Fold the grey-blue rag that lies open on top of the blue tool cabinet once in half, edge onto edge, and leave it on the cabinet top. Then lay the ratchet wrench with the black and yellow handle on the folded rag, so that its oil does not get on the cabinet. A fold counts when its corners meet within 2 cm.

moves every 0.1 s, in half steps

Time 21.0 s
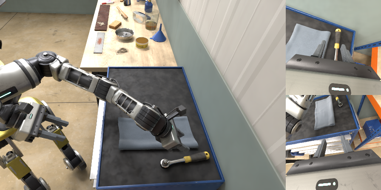C547 R438639332579561507508500400046e356601270 L544653330568573506514495401050e468639384

R437484445501508502500e418498469 L483522439499492498500
R454488460 L487536456
R471492474 L494542474
R488498489498500501500 L498532488
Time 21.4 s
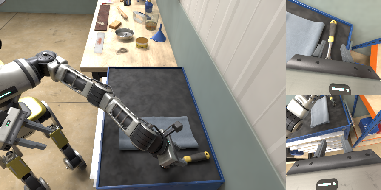C547 R429637324579561505506501400046e342601265 L542661322568572508517495402050e463638374

R497500497
hold
hold
L499520506501502504490
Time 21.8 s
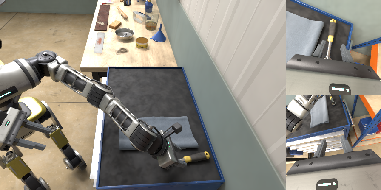C547 R429637324579562505506500400046e341601265 L541661322568573508516495401048e463639374

L500536510501502507500
L502540512
L501534507500500503500
L500530503
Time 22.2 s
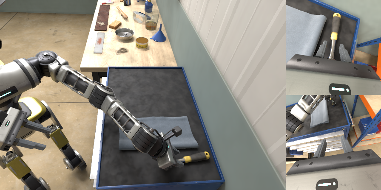C547 R429637324579562505506500400046e341601265 L542669324566575508516496401040e464643376

L500524500
L500516500
hold
hold
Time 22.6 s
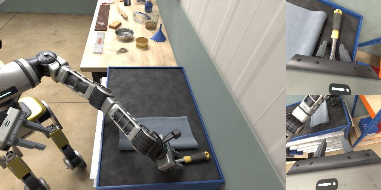C547 R429637324579562505506500400046e341601265 L541672324566575508516496401040e463645377

L500498500500500500460
hold
L500500500
hold
L500496500
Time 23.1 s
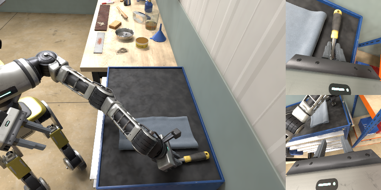C547 R429637324579562505506500400046e341601265 L541672324566575508516496401015e463645376

L500476500
L499454498
L499444498
L499452498
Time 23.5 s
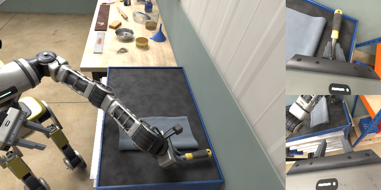C547 R429637324579562505506500400046e341601265 L541664324566575507516496401015e464641376

L500472500
hold
hold
L484498521500502500500
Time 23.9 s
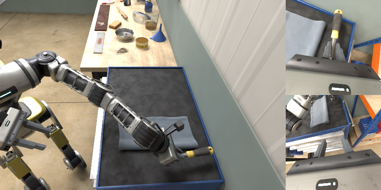C547 R429637324579562505506500400046e341601265 L541661324566575507516496401015e463639375

L465496542500504500500e530550568
L456494560500506500500
L445494568500508500500
L437494575500508500500
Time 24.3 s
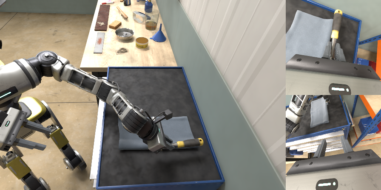C547 R429637324579562505506500400046e341601265 L532660335566575504511495401015e469651393

L435494579501508502500
L438500576501506502500
L443510570501506502500e499526578
L458522553
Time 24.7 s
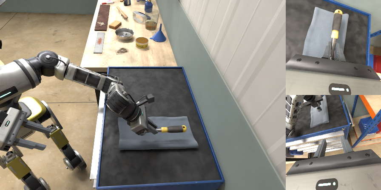C547 R429637324579562505506500400046e341601265 L518660351566575500505496400015e470658411

L474530534500502500500
L485538520
L500498500
hold
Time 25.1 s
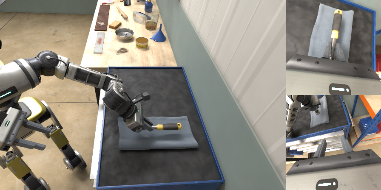C547 R429637324579562505506500400046e341601265 L515662354566575500504496400015e469660415

L501498502
hold
hold
hold
Le509478514
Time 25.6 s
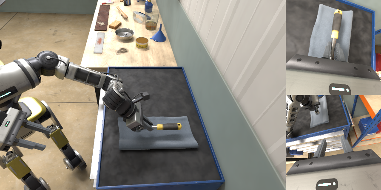C547 R429637324579562505506500400046e341601265 L515662354566575499504496400015e470660415

L500498500e514460527
Le514452527
Le513450525
Le511452522
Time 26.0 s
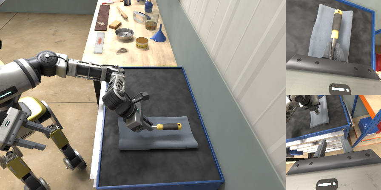C547 R429637324579562505506500400046e341601265 L516662354566575500504496400015e473650420

Le508456519
Le507454518
Le505452516
Le503454513
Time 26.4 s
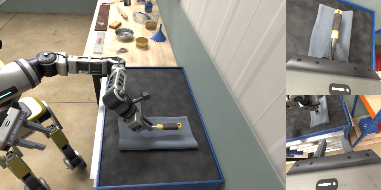C547 R429637324579562505506500400046e341601265 L516662354566575500504496400015e474640424

Le502456512
Le502454509
Re498502501 L500500500e501456507
R500498500 L500498500e498466504
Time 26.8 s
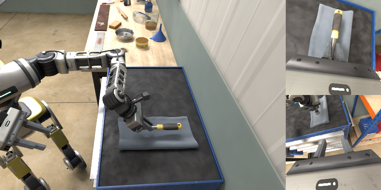C547 R429637324579562505506500400046e341601265 L516662354566575499504496400015e474630426

hold
hold
hold
hold
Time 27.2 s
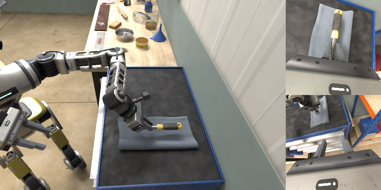C547 R429637324579562505506500400046e341602265 L516662354566575500504496400015e474628426

L492516509
L486532517
L489534515
L495528507
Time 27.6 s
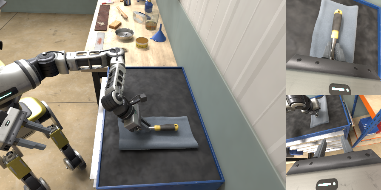C547 R429637324579562505506500400046e341602265 L514668357566575499504495400015e474631429

L498518501
hold
hold
L500500500500500500517
hold
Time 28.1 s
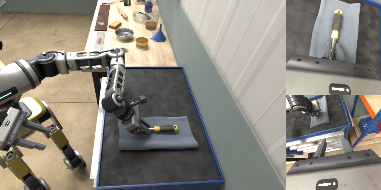C547 R429637324579562505506500400046e341602265 L514670357566575499504496400015e474631429

hold
hold
L500496500
L500472500
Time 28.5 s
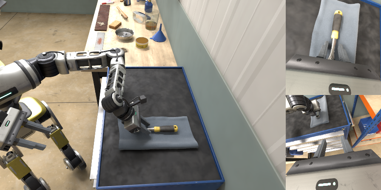C547 R429637324579562505506500400046e341602265 L514669357566575500504496400032e474631429

L497444500500500500503
L490426500502500499500
L479418499501498494510e499466493
L459422497501498492500
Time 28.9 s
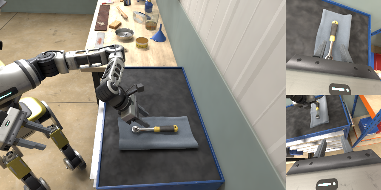C547 R429637324579562505506500400046e341602265 L510652357568573500505496400045e474626428

L443428497501500489505
L446442498501500489500
L458458499501498492500e498474488
L477478501e497478497
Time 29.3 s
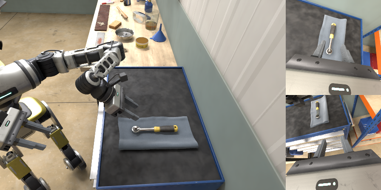C547 R429637324579562505506500400046e341602265 L499641356574568500505496400049e473620425

hold
L500502500500500500500
L502502499
hold
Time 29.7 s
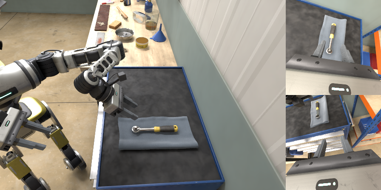C547 R429637324579562505506500400046e341602265 L499641357574568501505496400049e473619425

hold
hold
hold
hold
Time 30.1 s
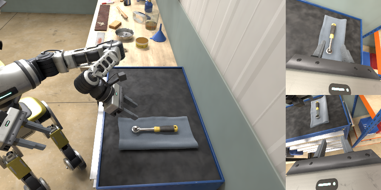C547 R429637324579562505506500400046e341602265 L499641357574568501505496400049e473619425

hold
hold
hold
hold
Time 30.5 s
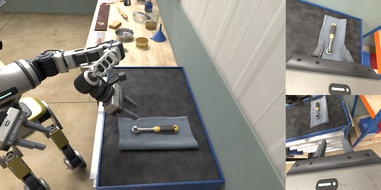C547 R429637324579562505506500400046e341602265 L499641357574568501505496400049e473619425

done
